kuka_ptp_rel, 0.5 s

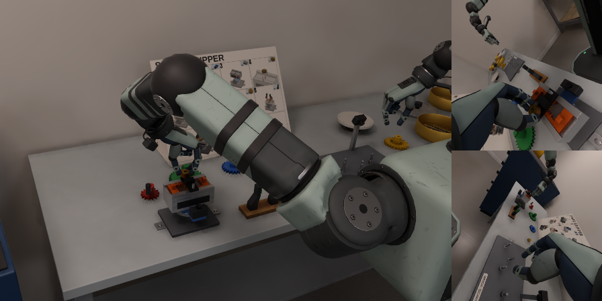R joints 160 64 28 111 45 -38 -100, 431 -280 1018, 0 -1 -100, 42 91 -1, 10, tips 12 23 104, 12 56 105, 5 37 62, -8 34 55. L joints 130 33 10 79 -13 -63 -100, 521 262 947, 0 -1 -100, 8 100 -1, 15, tips 13 -26 104, 20 -54 106, 5 -52 105, -8 -34 52. Torso joints 692. Base. Camera -291 611 1520, 75 -42 -51, -46 -89 6

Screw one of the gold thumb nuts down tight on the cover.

R: PTP_REL {A1 0.26, A2 0.14, A3 -0.02, A4 0.24, A5 0.16, A6 0.08, A7 0.05}
L: PTP_REL {A1 -13.55, A2 -13.77, A3 -1.66, A4 -23.51, A5 -19.42, A6 -32.73, A7 -25.71}
L: GRIP(0.0)
L: SET_thumb({thumb_x -0.2, thumb_y 1.4, thumb_z 0.9})
L: SET_index({index_x -0.1, index_y 1.1, index_z 0.0})
L: SET_ring({ring_x 0.0, ring_y -0.1, ring_z -3.0})
